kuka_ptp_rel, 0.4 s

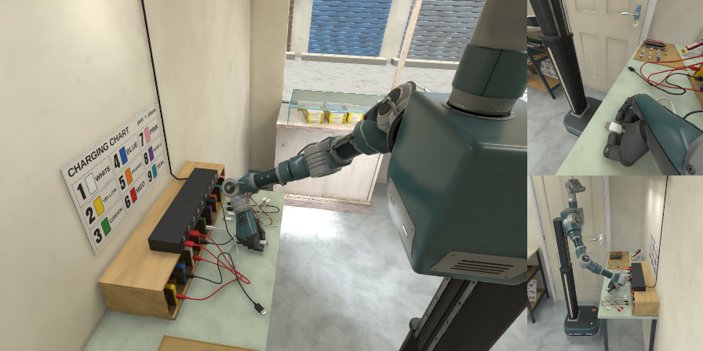R joints 25 42 -38 51 -90 96 88, 345 -322 -4, -52 -2 -86, -5 100 0, 13, tips 18 27 106, 17 66 107, 6 43 74, -10 40 66, -22 39 59. Torso joints 903. Base. Camera 285 386 731, 8 -84 -54, -99 -12 3

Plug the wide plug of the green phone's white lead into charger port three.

GRIP(4.4)
SET_thumb({thumb_x 0.0, thumb_y 3.1, thumb_z -0.1})
SET_index({index_x 0.7, index_y -5.9, index_z -0.6})
